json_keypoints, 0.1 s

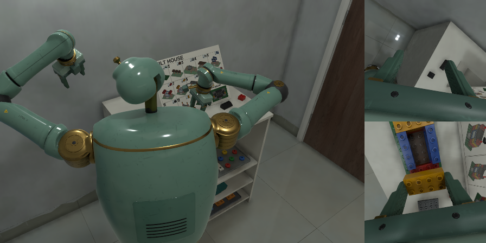R 484 -237 107, 9 17 -98, 94 31 14, 63. L 508 268 318, 43 0 -90, 61 -74 29, 73. Base. Camera -614 73 926, 77 -17 -61, -21 -98 2
{"right": {"points": [473.7, -258.1, 224.5, 445.5, -250.1, 101.0, 523.1, -224.3, 112.5]}, "left": {"points": [455.4, 267.7, 426.4, 535.8, 233.6, 331.8, 479.3, 302.2, 304.7]}, "base": [0.0, 0.0, 0.000]}

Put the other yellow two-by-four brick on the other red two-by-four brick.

{"right": {"points": [474.1, -258.9, 221.7, 450.6, -249.2, 98.9, 518.8, -226.6, 109.1]}, "left": {"points": [455.3, 267.7, 426.4, 535.7, 233.6, 331.9, 479.2, 302.1, 304.7]}}
